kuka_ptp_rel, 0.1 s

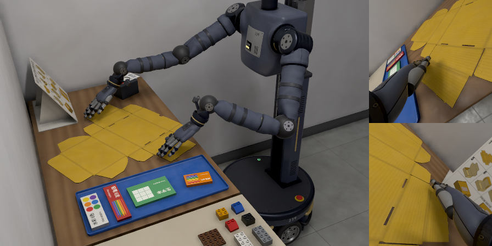R joints 59 8 -17 36 24 -56 -8, 770 -225 806, 0 0 -100, 99 17 -1, 28, tips 54 104 74, 26 141 100, 4 153 102, -18 145 97, -39 120 88. L joints 25 28 -23 103 24 -79 21, 573 222 808, 0 0 -100, -99 11 0, 29, tips 55 -104 74, 26 -141 100, 5 -153 102, -18 -145 97, -40 -121 88. Torso joints 656. Base. Camera 1060 1442 1733, -32 -79 -52, -91 40 -5

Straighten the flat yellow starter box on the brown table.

R: PTP_REL {A1 0.09, A2 -0.16, A3 0.09, A4 -1.28, A5 0.16, A6 1.09, A7 -0.53}
R: GRIP(27.8)
R: SET_thumb({thumb_x 1.8, thumb_y -0.2, thumb_z 0.1})
L: PTP_REL {A1 -0.34, A2 -0.14, A3 -0.16, A4 -0.42, A5 -0.31, A6 0.71, A7 -0.01}
L: GRIP(28.4)
